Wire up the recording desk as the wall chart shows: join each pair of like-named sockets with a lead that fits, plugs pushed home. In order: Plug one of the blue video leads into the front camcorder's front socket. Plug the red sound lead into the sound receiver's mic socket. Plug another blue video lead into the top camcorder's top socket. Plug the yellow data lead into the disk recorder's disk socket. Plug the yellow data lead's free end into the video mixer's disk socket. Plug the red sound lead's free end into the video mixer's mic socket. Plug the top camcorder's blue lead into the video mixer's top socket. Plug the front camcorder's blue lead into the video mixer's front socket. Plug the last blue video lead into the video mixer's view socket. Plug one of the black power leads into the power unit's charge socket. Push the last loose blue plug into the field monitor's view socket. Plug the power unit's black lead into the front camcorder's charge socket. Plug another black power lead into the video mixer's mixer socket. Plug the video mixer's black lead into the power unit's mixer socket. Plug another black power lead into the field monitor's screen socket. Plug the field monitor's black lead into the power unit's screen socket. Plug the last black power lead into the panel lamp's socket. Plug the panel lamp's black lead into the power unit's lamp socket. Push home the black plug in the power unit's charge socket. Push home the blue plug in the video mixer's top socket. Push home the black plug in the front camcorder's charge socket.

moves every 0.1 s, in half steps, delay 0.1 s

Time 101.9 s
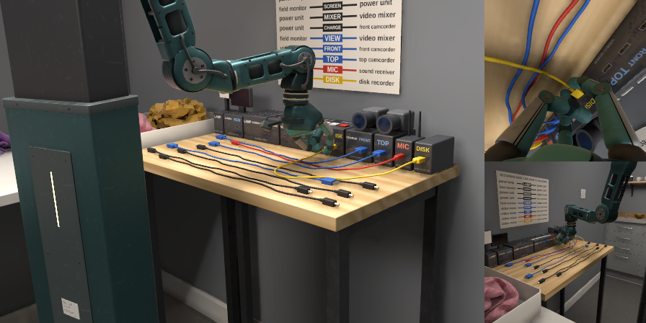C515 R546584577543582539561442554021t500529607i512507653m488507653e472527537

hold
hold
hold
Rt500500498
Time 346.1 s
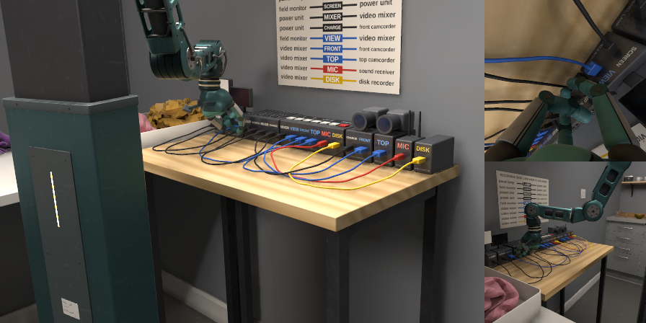C515 R492582637542582538561443555019t500530607i510506653m490506653e461523561

Rt500499498i495497497m505497499
Rt500499497i494497496m506497498
Ri493496496m506497497
Rm506497496
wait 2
R503500503
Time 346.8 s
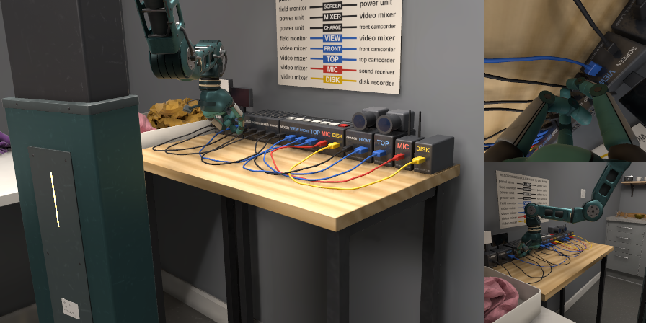C515 R493582637542582538561443555016t500529604i509505653m491505653e461523561

R507500504
R510498506
R512496511t500501502i500500501m501500500
R515496513t500500499
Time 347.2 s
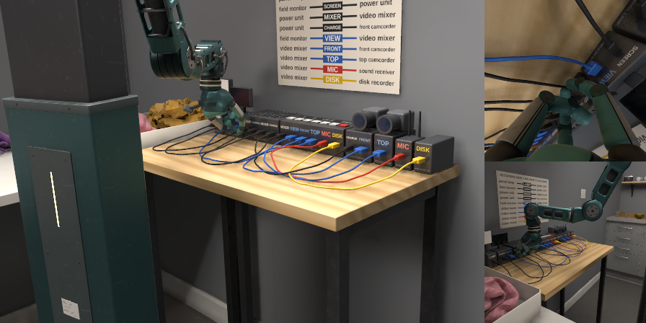C515 R493582637542582538561443555016t500528604i509505652m491505652e462522562

R518496516
R518494519
R515494516
R515494513t500500501
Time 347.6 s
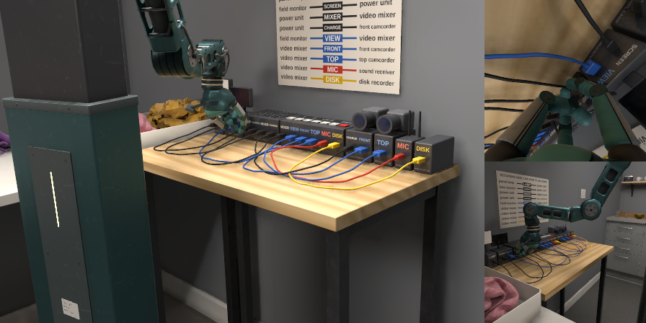C515 R494582638542583537561444556016t500529603i509505653m491505653e463521563

hold
hold
R514494515
R514490515
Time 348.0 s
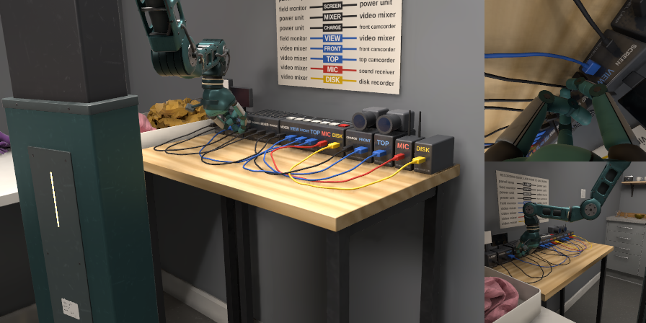C515 R494581638541583537561444556016t500529604i509505653m491505653e463521564

hold
hold
R514494515
R512498516
R514500515
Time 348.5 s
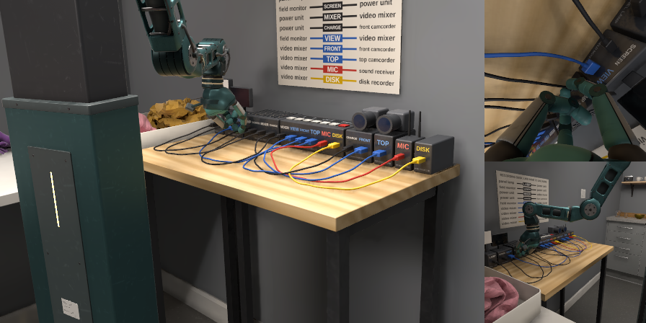C515 R494581638541583537562445556016t500529604i509505653m491505653e463521564

R515502513
R518500510
hold
R516498512
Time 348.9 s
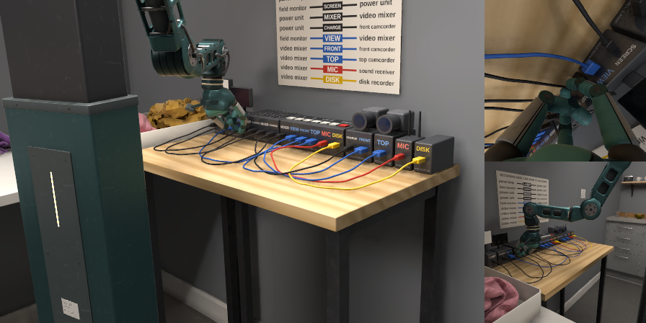C515 R494581638542583538561444556016t500529604i509505653m491505653e463521563

R515496513
hold
hold
hold
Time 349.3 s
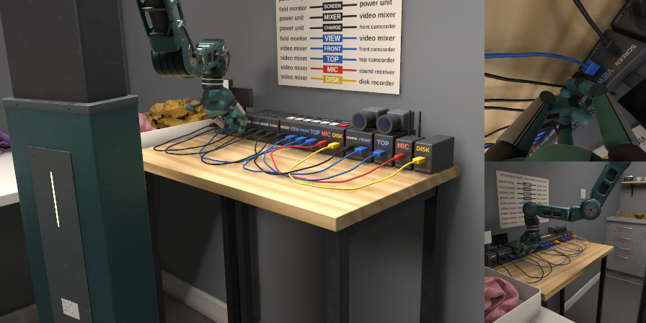C515 R494581638541583537561444556016t500528604i509505653m491505653e463521564

R516498515
R518500516
hold
hold
hold
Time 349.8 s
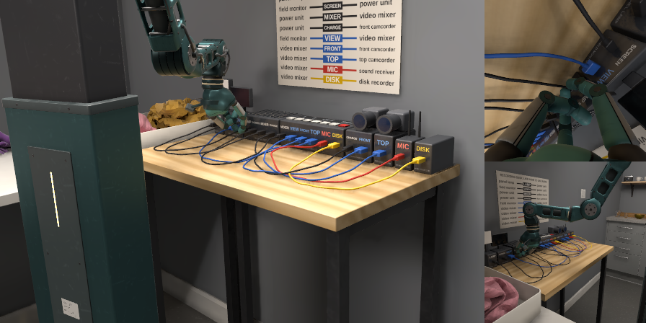C515 R494581638542583537561444556016t500529604i509505653m491505653e463521564

hold
R509502508
R499502499
R489488488
R486474474t500500499i499499499
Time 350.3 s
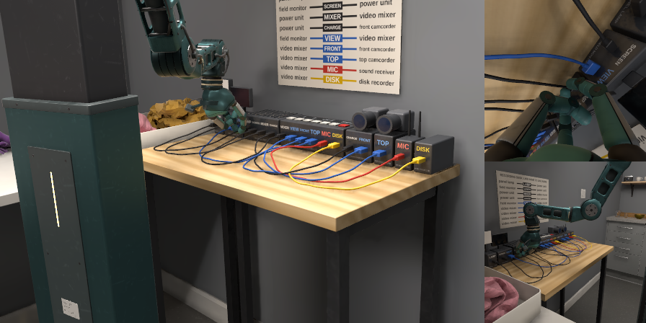C515 R494581638542582538561443555017t500528604i510506653m490506653e462522563

R504466450i498499498
R531468431
R558480426t500500501
R569492431i501500500
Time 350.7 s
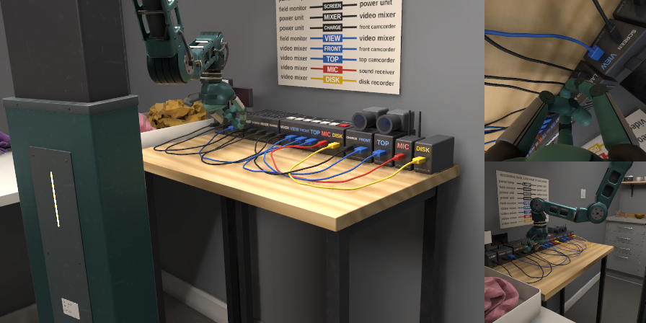C515 R495575629542582538561443555015t500529603i508505652m492505653e461525554

R566502446t500501502i501500501
R555508465
R537512485t500501502
R521514500t500500501
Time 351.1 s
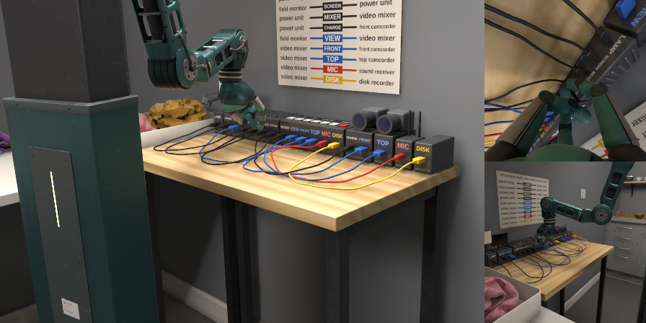C515 R509575617542582539561443555016t500529605i509505653m492505653e463527547

R510510506t500499498
hold
hold
hold
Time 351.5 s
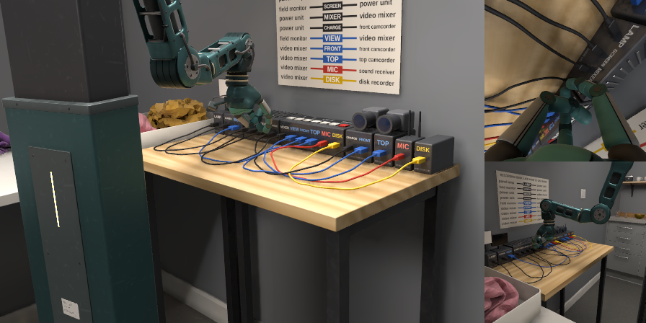C515 R512577617542582538561443555016t500529604i509505653m492505653e465526548

Ri505503500m495503500
Rt500500501
hold
Rt500501502i502501500
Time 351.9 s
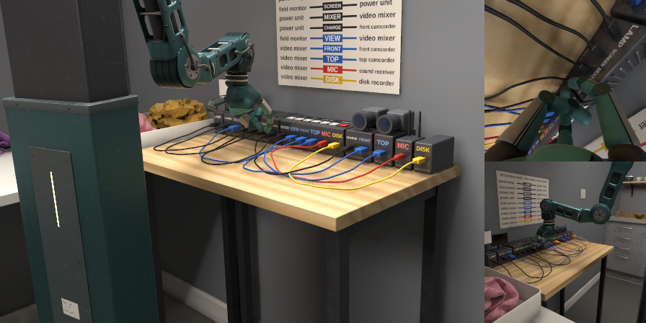C515 R511577617542582538561443555020t500529604i512507653m489507652e464526548

Rt500501502
hold
Rt500500498
hold
Rt500499498
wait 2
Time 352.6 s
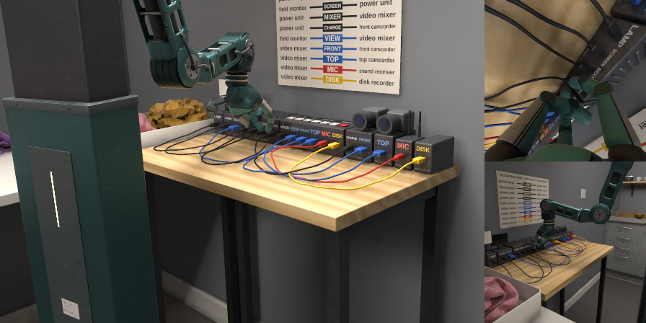C515 R511577617542582538561443555023t500529604i514508653m487508653e464526548

R499506501t500500501
R499514501
R499522501t500501502
R499526501t500501502
R500518500
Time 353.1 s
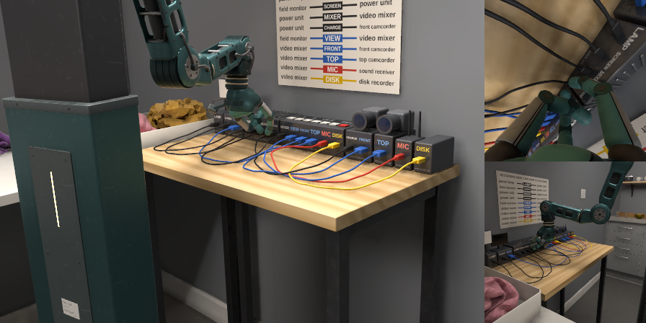C515 R511579617542582538561443555023t500529604i514508653m487508653e464526548

R500506500t500500501
hold
hold
R500500500i495497500m505497500
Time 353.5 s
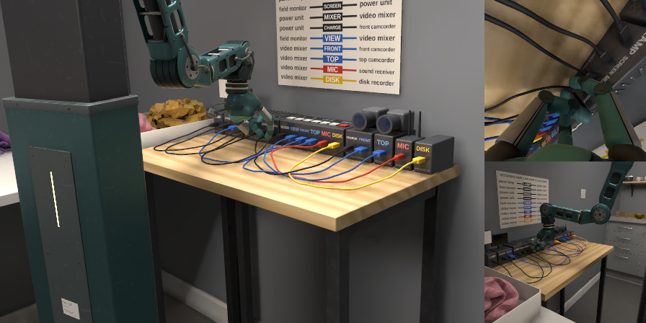C515 R511582618543582538561443555024t500530607i514508653m487508653e464526548

hold
Rm504498500
hold
Rm503498498
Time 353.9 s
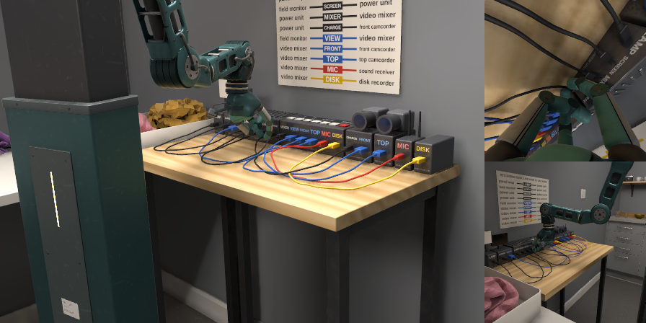C515 R511582618542582538561443555018t500530607i510506653m490506653e464526548

Ri498499499m505497498
Rt500500497i497498498m506497497
Rt500499497i496498498m506496497
Ri495497497
Rm507496496
hold
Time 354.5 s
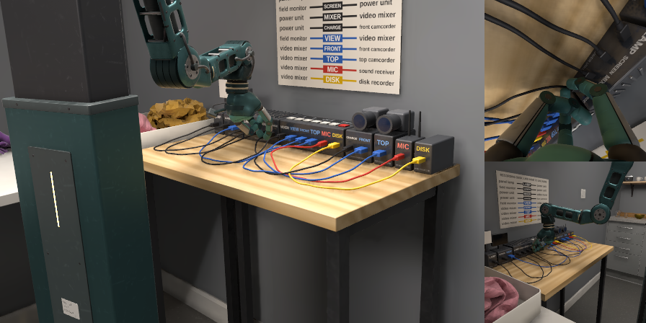C515 R511582618542582538561443555016t500529604i509505653m491505653e464526548

hold
R503500503
R507500507
R510498509
R513496512501500499500t500501502i499500500m499500500
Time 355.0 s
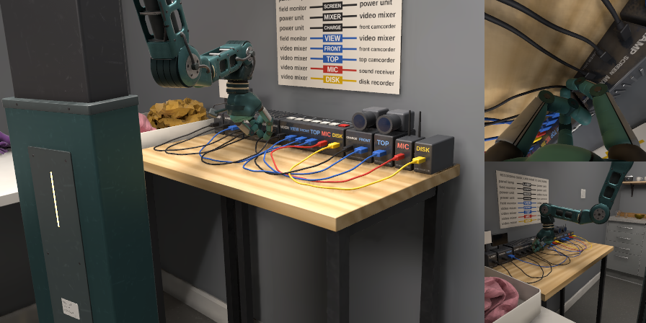C515 R512582618542582538561443555016t500528604i509505652m491505652e465526549

R514496515t500500499m499501501
R515494516i499499501
R517494517
Rm499500502
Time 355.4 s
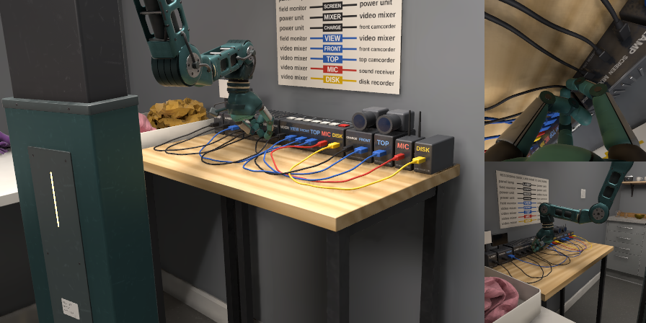C515 R512582618542583537561444556016t500529603i509505652m491505652e466526550

Rt500500501
hold
hold
R508498509
R499498499
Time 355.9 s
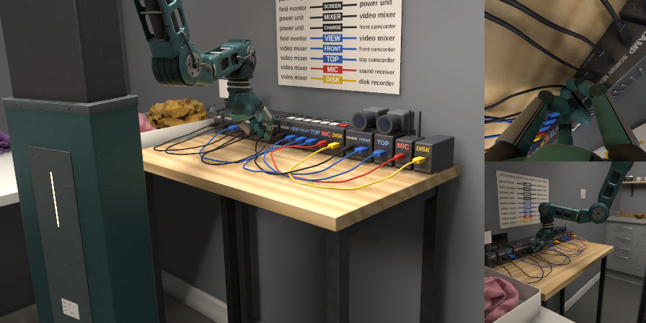C515 R512582618542583537561444556016t500529604i509505653m491505653e466526550

R488488487
R478472470503500497500t500500499i499500498m502499497
R484456443505500494500i499499497
R498450418509500490500i500500499m501499498
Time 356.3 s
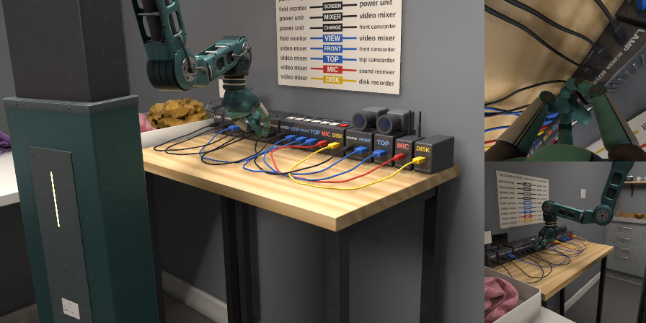C515 R509578614543581539560442554015t500528603i508505652m491505653e463527546

R513452397511500488500
R523456387511500488500t500500501m499500501
R530458385511500488500
R531460383508500488500t500501502
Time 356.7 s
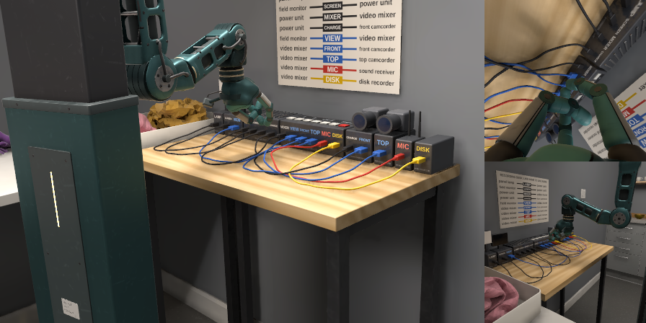C515 R512568595549575545556434550015t500529603i509505652m492505652e453530529

R530460385508502488500
R527460391509502487500t500501502
R523464405508502488500
R515470423504502493500t500499498
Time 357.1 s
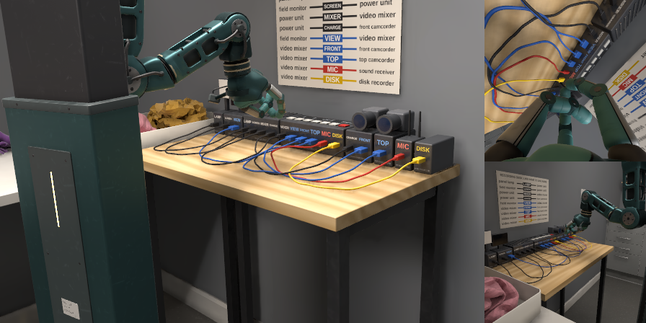C515 R518558569555567551550425545016t500530606i509505652m491505652e440529522

R508478443501500496500
R502486459501500499500
R499494477501502499500
R499498492
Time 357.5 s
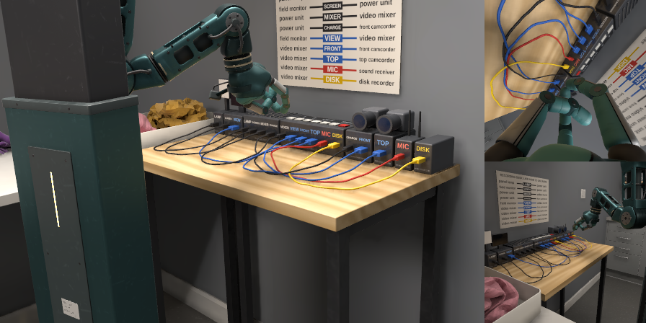C515 R520554559556564552548423543016t500529603i509505652m491505652e435528525

Rt500500501
hold
R501498501t500501502
R503486505503500497500t500501502
R505480515
